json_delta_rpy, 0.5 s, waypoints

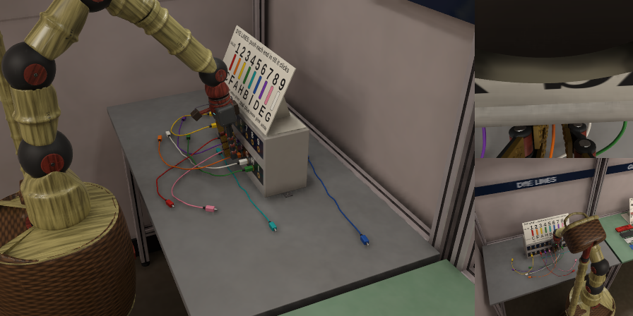R 560 97 923, 17 0 -99, -1 -100 0, 15. Base. Camera 83 -1185 1737, 31 80 -52, 93 -38 -3

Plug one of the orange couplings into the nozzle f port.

{"arm": {"position": {"x": 1.7, "y": -0.3, "z": 1.0}, "rotation": {"roll": -0.1, "pitch": -0.6, "yaw": -0.2}, "grip": 0.18}}
